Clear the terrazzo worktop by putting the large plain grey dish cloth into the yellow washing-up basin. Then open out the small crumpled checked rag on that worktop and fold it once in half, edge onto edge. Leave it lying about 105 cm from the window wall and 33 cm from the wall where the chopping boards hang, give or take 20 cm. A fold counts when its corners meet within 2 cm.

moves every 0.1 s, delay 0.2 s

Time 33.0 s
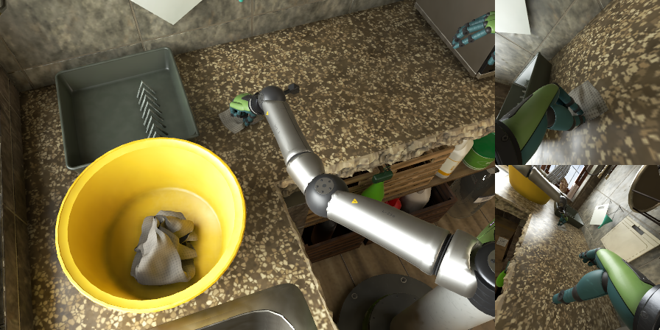C559 R658713465474597504404474514085t562522620i523621617m504622623r487615619l471605602e766684421 L498767450488599493557501418000t515463626i517449626m506456564r490459557l478459552e541707352

Rt477536479m501510491r498510491l494511489 Lr500499499
Rt489510496i499497503m500503496 Lr500499499
Rt496495505i493476519m499479513r500493506l499501499 Lr500498499
Rt494480512i490444529m499431517r502453519l501480511
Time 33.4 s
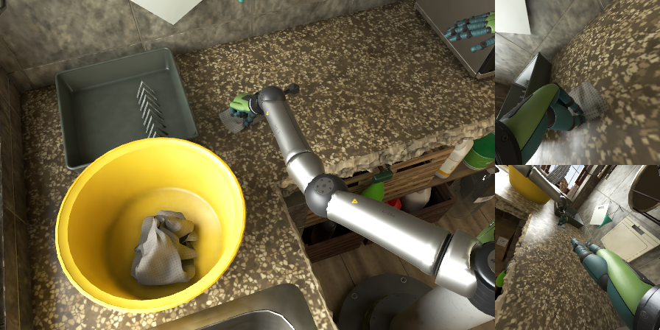C559 R658713465474597504404474514030t561601576i527642599m505649606r483639603l462619591e766684421 L498767450488599493557501418000t515463626i517449626m506455563r490458556l478458551e541707352

Rt483467511i493421521m501402485r505412500l509440509
Rt471457502i498431507m502421456r506414461l515424481
Rt472463494i500460497m502463458r505450446l513444459
Ri501485497l509480461
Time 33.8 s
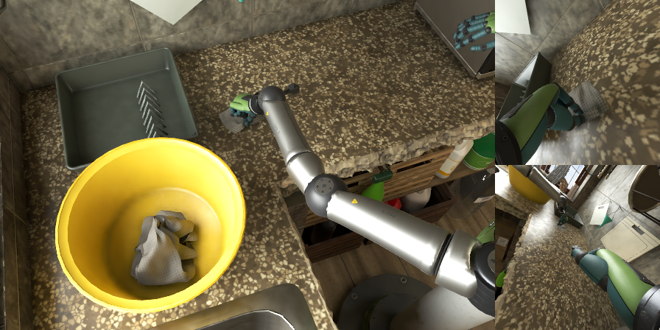C559 R658713465474597504404474514000t547577589i517575629m504562611r486570616l467576605e766684421 L498767450488599493557501418000t515463626i517449626m506455563r490457556l478458551e541707352

Ri500494498m501498493
Rt496497498m500500495r500500497l501501494
R495504500t498498499i500498500 L501502499
R489512498500499501500t498498499i500501501 L505497500
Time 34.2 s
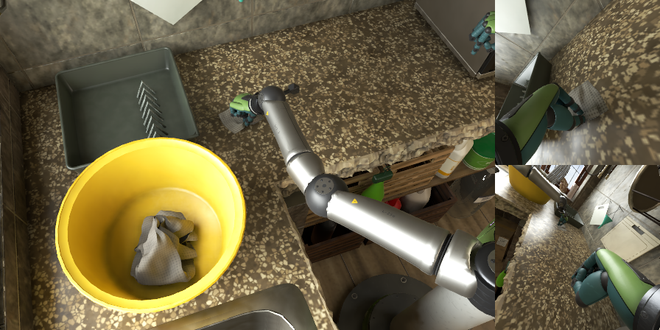C559 R658713465474597504404474514000t524547582i517549625m506543577r490541567l477539561e766684421 L498767450488599493557501418000t515463626i517449626m506455563r490457556l478458551e541707352

R481522496500498502500i500501500m500500499 L512494502
R474531493500497503500t499499499i500499500 L520492503500501499500
R468538492500496503500 L527495504501502499500t501489496i501508497m500500501r500500501
R465541492500496503500i500498500 L535498505501503498500t501491497i501507498m500500502r500501502l501501502
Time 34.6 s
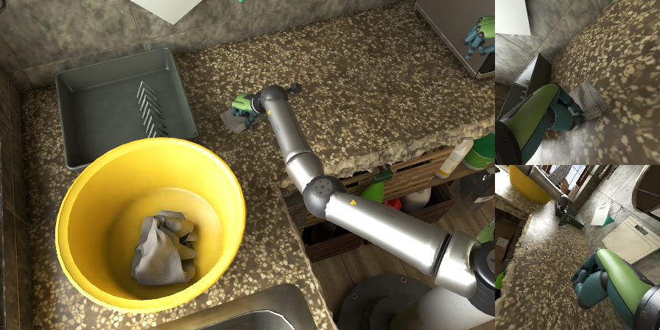C559 R652720464472596503405472512000t522545581i517549625m506544575r490541567l478539560e763686425 L501765450488599493557501418000t515462626i517448626m506455563r490457556l478458551e540707350

R465541492501496504500i500499500 L540500505501503498500m500501503r500501503
R465541491501496504500e476515519 L541500506501503498500t501490497m500501503r500501503l501501503
R466540492500497504500 L540500506500503498500t501489497i501508497e501501501
R467537493500497503500 L540500506500503498500t501490497i501507498l500500501e502500503
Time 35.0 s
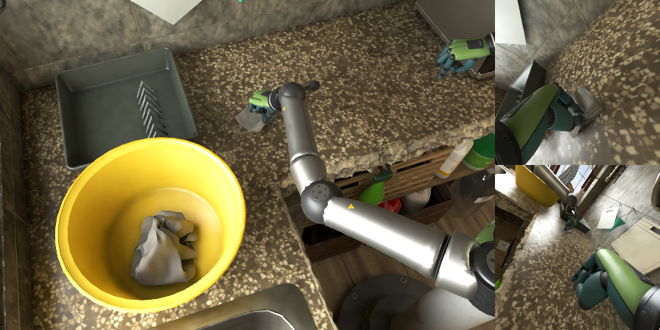C559 R637737460468595501406467505000t522544581i517547624m506543574r490541567l478539560e754693434 L517764452490599495554501416000t515463626i517449626m506456565r490458558l479459553e539709348

R473533493500497503500 L541499506501503498500m500500501e503502504
R480524495501498502500 L541500506501503498500i501507498e505504504
R488514497501499501500 L540500506501503498500m500500501e506504506
R495506498 L542501506500504498500r500501501e507504507
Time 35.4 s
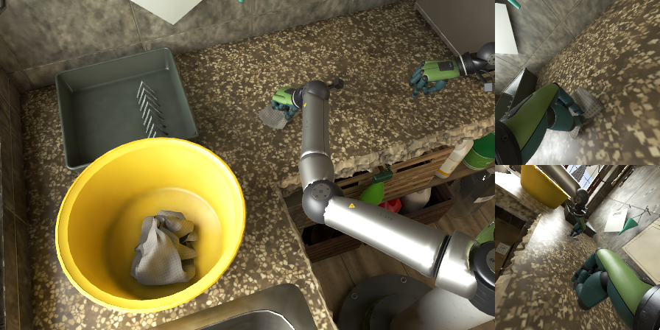C559 R624752457463593500407463501000t522544581i517548625m506543574r490541567l478539560e744700440 L535764454492600496550501413000t515462625i517448626m506456567r490458560l479459554e540709350

L542500505500504498500e508504508
L540500505501503498500e508504509
R500500501 L540500506501503498500e509503510
L541500506501503498500
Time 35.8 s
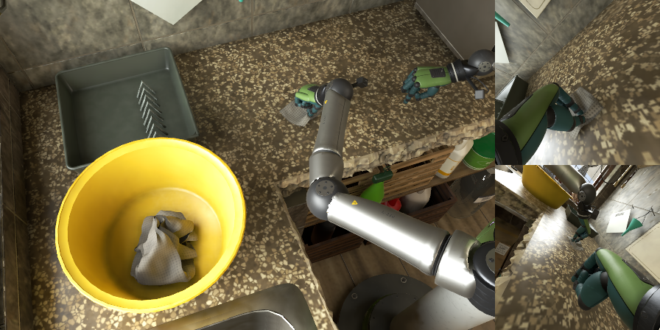C559 R622755456463593500407463500000t522544581i517548625m506543574r490541567l478539560e743701440 L553764456495600498545500411000t514463626i517449626m506456567r490459560l478459554e544711353

R500500500 L541500506500503498500
L540500505500503498500
L540501503501503498500
L540502499501503498500l500501501
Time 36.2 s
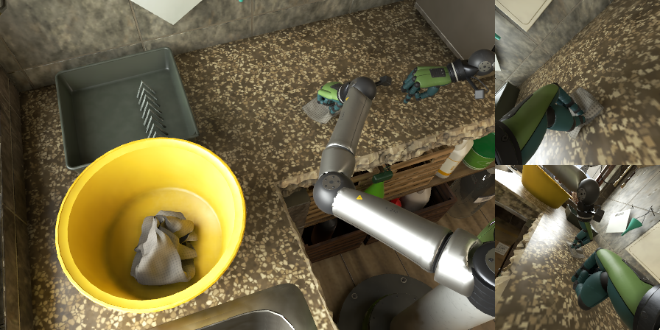C559 R622755456463593500407463500000t522544581i517548625m506543574r490541567l478539560e743701440 L571764459497600499541500409000t514463626i517449626m506456567r490459561l478459554e549713358

L533502495501503499500e506503504
L527501491e502501501
L520501487
L517503483
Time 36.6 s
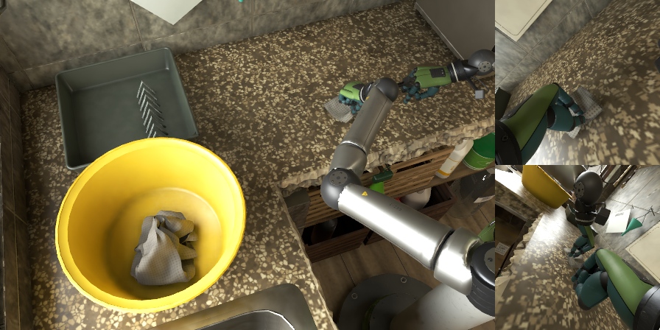C559 R622755456463593500407463500000t522544581i517548625m506543574r490541567l478539560e743701440 L586765458499600500537501407000t514463626i517449626m506456567r490459561l478460555e552715360

L514503482
L512503484
L508502489
L504501494
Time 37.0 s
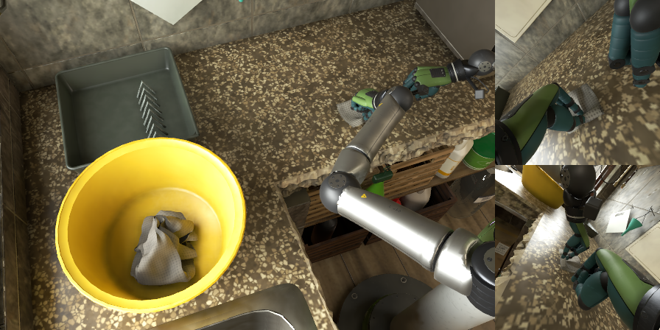C559 R622755456463593500407463500000t522544581i517548625m506543574r490541567l478539560e743701440 L593766450499600501537501407000t514463626i517449626m506456567r490459561l478460555e551717358

hold
hold
hold
R491504501
R481508501
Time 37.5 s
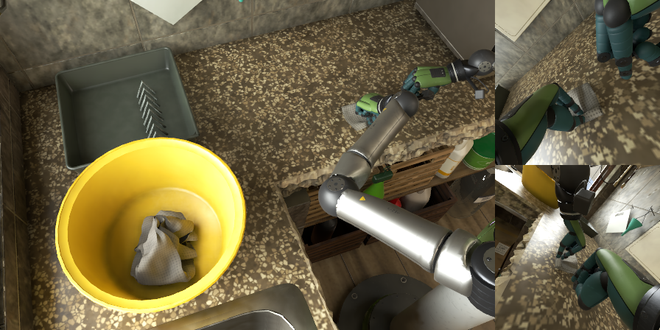C559 R622755456463593500407463500000t522544581i517548625m506543574r490541567l478539560e743701440 L595766448499600500537501407000t514463626i517449626m506456567r490459561l478460555e551718357

R474511501
R472513502
R471514502
R474514502
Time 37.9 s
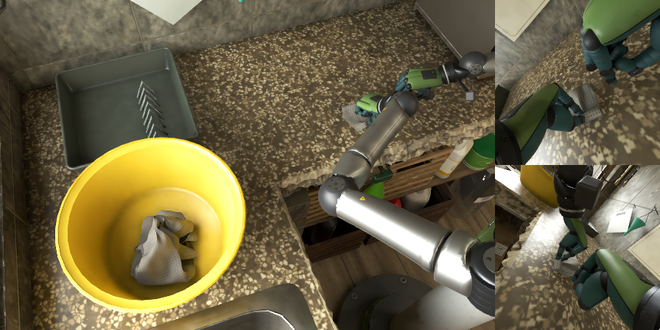C559 R614759457463593500407463500000t522544581i517548625m506543574r490541567l478539560e733705444 L595766448499600500537500407000t514463626i517449626m506456567r490459561l478460555e551718357

R483513501
R491513500
R497513500
R500512501
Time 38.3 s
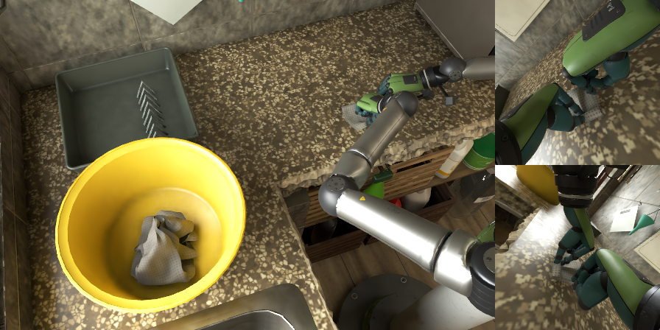C559 R604764458463593500407463500000t522544581i517548625m506543574r490541567l478539560e725709446 L595766448499600500537500407000t514463626i517449626m506456567r490459561l478460555e551718357

R501507500
hold
hold
R500502500
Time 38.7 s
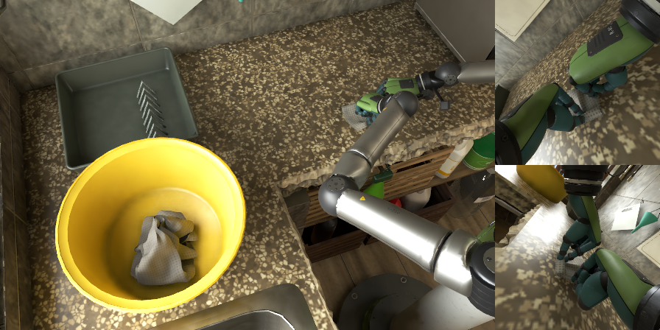C559 R604768458463593500407463500000t522544581i517548625m506543574r490541567l478539560e725711446 L595766448499600500537501407000t514463626i517449626m506456567r490459561l478460555e551718357

hold
L500499500
L499494501
L497489502
L497486503
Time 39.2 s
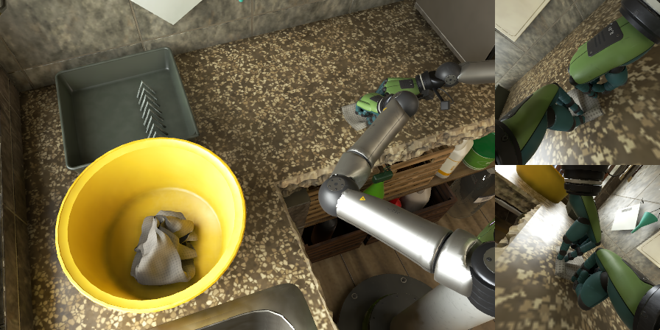C559 R604768458463593500407463500000t522544581i517548625m506543574r490541567l478539560e725711446 L595766448499600500537500407000t514463626i517449626m506456567r490459561l478460555e551717357

L497486503
L496486503e497489503
L495486504
L494485507
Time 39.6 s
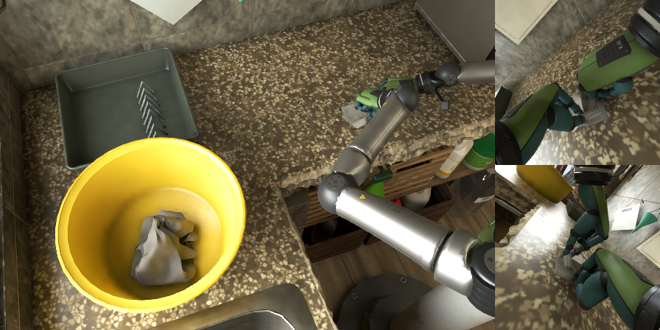C559 R604768458463593500407463500000t522544581i517548625m506543574r490541567l478539560e725711446 L594760449499600500537501407000t514463626i517449626m506456567r490459561l478460555e550714358

L494486509
L493485511
L493487511
L493489511
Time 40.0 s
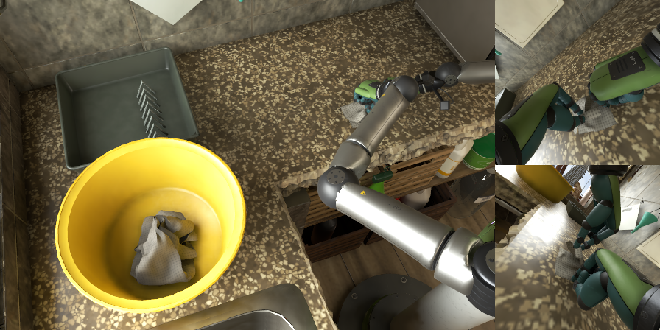C559 R604768458463593500407463500000t522544581i517548625m506543574r490541567l478539560e725711446 L591754452499600500537500407000t514463626i517449626m506456567r490459561l478460555e550710360

L494491509
L497494506
L499498502
hold
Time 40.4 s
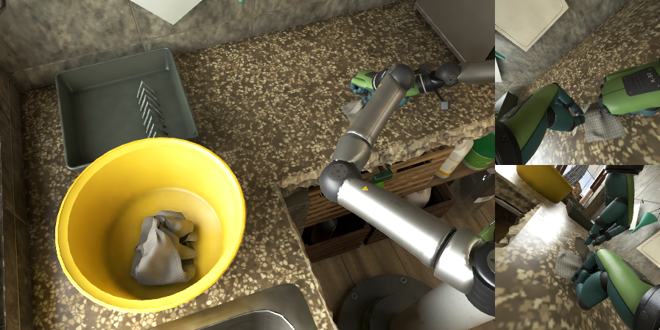C559 R604768458463593500407463500000t522544581i517548625m506543574r490541567l478539560e725711446 L588749457499600500537500407000t514463626i517449626m506456567r490459561l478460555e551708362

hold
hold
hold
L499501502
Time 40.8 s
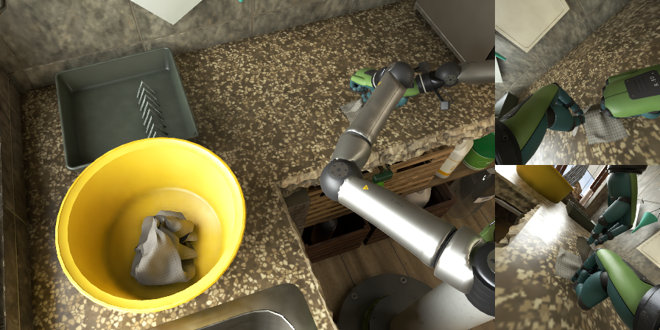C559 R604768458463593500407463500000t522544581i517548625m506543574r490541567l478539560e725711446 L588749457499600500537501407000t514463626i517449626m506456567r490459561l478460555e551708362

L498502510500501500500
L498503519500502499500
R500502500499500500500 L497504526500503500500
L496505529500504500500
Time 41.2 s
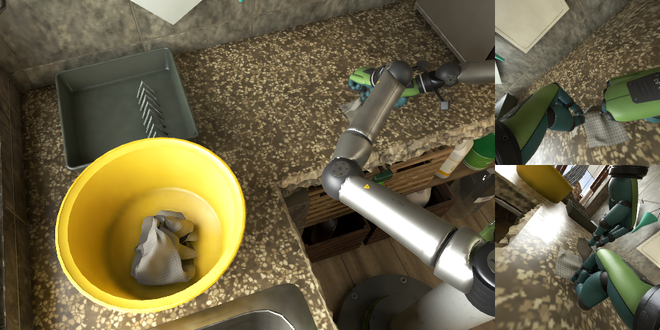C559 R604768458463593500407463500000t522544581i517548625m506543574r490541567l478539560e725711446 L588750461500600500536500407000t514463626i517449626m506456567r490459561l478460555e553708364

R500502499500500500500 L496507528500504500500
L496510527501503500500e518496514
L497513524501503500500e517493513
L497515521501503500500e516493512
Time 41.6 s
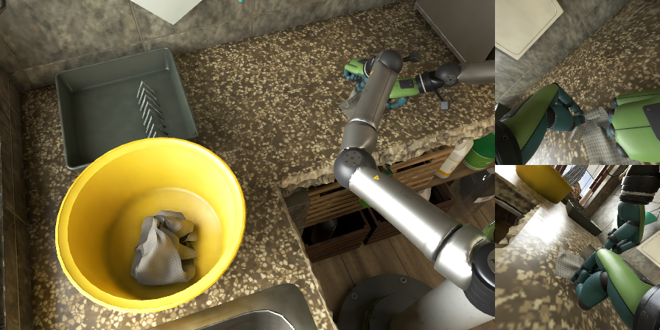C559 R604768458462593500407462500000t522544581i517548624m506543574r490541567l478539560e725711446 L586753473500600500531500405000t514463626i517449626m506456567r490459561l478460555e561706370

L497517517e517498510
L497518516501502501500
L498517515500502500500
L498515513500502500500
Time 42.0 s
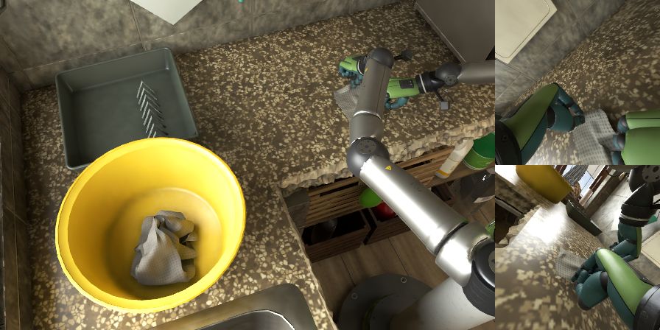C559 R604768458462593500407462500000t522544581i517548624m506543574r490541567l478539560e725711446 L585760481500600500527500404000t514463626i517449626m506456567r490459561l478460555e569705375

Ri500501500 L499509507
hold
hold
Ri500499499
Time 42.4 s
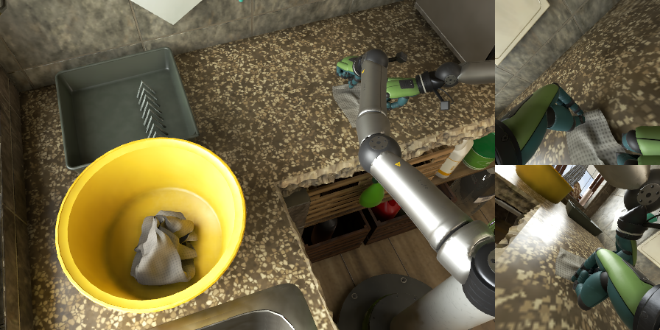C559 R604768458462593500407462500000t522544581i517548624m506543574r490541567l478539560e725711446 L585764484500600500526500403000t514463626i517449626m506456567r490459561l478460555e574706377

R500500500i500497499 Lt501491497i501506498m500500501
R500493500i501496499e501493502 Lt501496499i500500499m500500502r500500501l501500501
R501483500i501494498 Lt501506499i499489501m500500505r500500502l501500502
R504476500i500498500 Lt501512499i498479501m500500506l500500502
R509472501i499502501 L500498500t500514499i497476501r500500502
